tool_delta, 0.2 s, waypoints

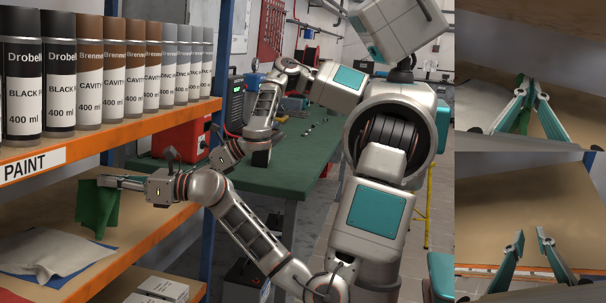R -100 441 1461, -80 59 10, 12 0 99, 26. L -261 364 1150, -98 5 19, 19 0 98, 2. Camera 1424, 2 23 97, 100 -9 0

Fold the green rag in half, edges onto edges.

R499499499500500500501 L498549459494486501503
